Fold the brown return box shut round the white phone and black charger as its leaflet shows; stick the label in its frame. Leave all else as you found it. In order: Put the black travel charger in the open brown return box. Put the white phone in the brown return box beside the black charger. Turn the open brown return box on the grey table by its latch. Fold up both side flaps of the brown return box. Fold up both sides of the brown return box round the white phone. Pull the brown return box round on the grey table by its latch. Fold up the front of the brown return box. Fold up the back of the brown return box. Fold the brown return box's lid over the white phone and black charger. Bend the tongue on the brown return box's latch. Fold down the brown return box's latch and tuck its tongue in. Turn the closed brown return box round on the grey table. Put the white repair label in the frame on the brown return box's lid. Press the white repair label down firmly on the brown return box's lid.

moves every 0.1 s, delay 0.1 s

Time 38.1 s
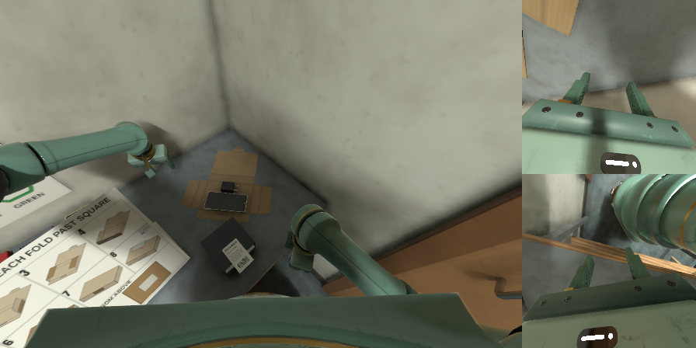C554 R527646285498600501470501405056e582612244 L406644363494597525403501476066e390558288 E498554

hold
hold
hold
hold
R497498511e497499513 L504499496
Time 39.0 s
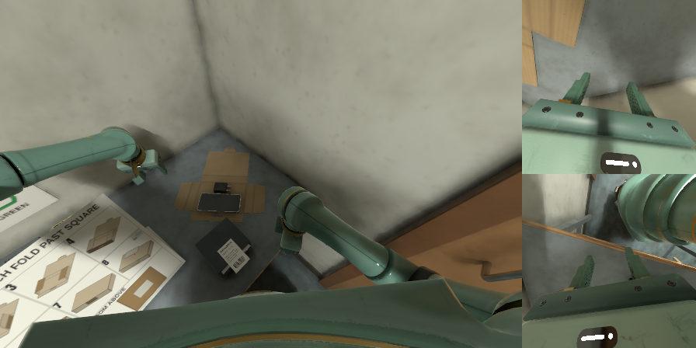C554 R521645296500600501477501403056e580610260 L402644354497597522401501483066e386557280 E495554

R492500528499496497500e492487535 L511500488491535500494
R492500529499496496500 L511500489491536501500
R492498529500496496500 L510500489491537503500
R492498529500496496500 L510499489491538504500
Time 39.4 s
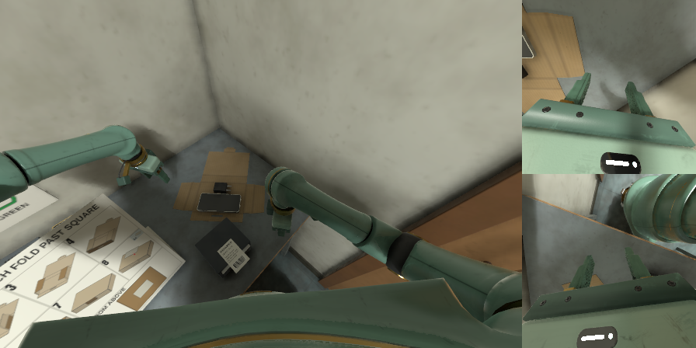C554 R517645307505600499482500402056e577605276 L406644350504599511404501528063e387558281 E495554

R492498528500496497500 L509499489492538505497
R492498527500496497500 L509500490493537507500
R492498528500496496500 L508500490494537508500
R493498529500496496500 L508499490495537508500
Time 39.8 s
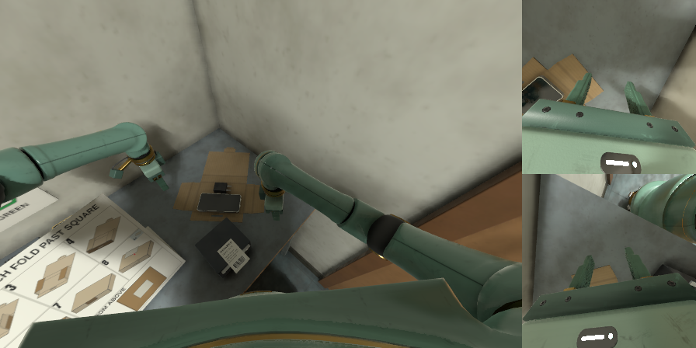C554 R513644321512599499489500401056e568601284 L410644345496600497440500580060e390559284 E495554

R494498528500496496500 L507499491496537508496e503496504
R494499528501496496500 L507500492498536509500
R494499527501496497500 L508500492499534509500
R496499516 L505500494499521505500
